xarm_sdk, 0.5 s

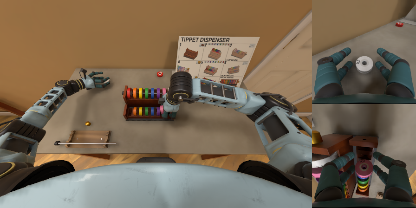R 373 -52 86, 18 10 -98, -98 -4 -19, 39, tips 19 -28 131, 19 28 131, -19 28 131, -19 -28 131. L 642 351 34, 70 -63 -34, -67 -74 0, 57, tips 19 37 131, 19 -37 131, -19 -36 131, -19 37 130. Base. Head 0 58. Camera 123 2 541, 53 0 -85, 0 -100 0
right.set_servo_cartesian([373.2, -51.7, 85.5, -169.3, 5.2, -86.8])
right.set_gripper_position(300)
right.move_thumb(18.5, -28.0, 131.1)
right.move_index(18.6, 27.6, 131.3)
right.move_middle(-18.6, 28.2, 130.7)
right.move_ring(-18.6, -27.9, 131.0)
left.set_servo_cartesian([641.9, 351.4, 33.8, -179.7, -69.9, -42.4])
left.set_gripper_position(435)
left.move_thumb(18.6, 36.5, 130.9)
left.move_index(18.6, -36.8, 131.0)
left.move_middle(-18.6, -36.4, 130.7)
left.move_ring(-18.6, 36.7, 130.5)
base.move(0.0, 0.0, 0.0)
head.move(0.1, 58.1)

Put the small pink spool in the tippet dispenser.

right.set_servo_cartesian([374.8, -54.9, 82.7, -169.3, 5.2, -86.7])
right.set_gripper_position(304)
right.move_thumb(18.5, -28.5, 130.8)
right.move_index(18.6, 27.9, 130.7)
right.move_middle(-18.6, 22.9, 129.9)
right.move_ring(-18.6, -22.9, 130.1)
left.set_servo_cartesian([641.9, 351.3, 33.8, -179.6, -69.9, -42.5])
left.set_gripper_position(439)
left.move_thumb(18.6, 36.7, 130.9)
left.move_index(18.6, -36.7, 131.0)
left.move_middle(-18.6, -36.7, 130.8)
left.move_ring(-18.6, 37.0, 130.5)
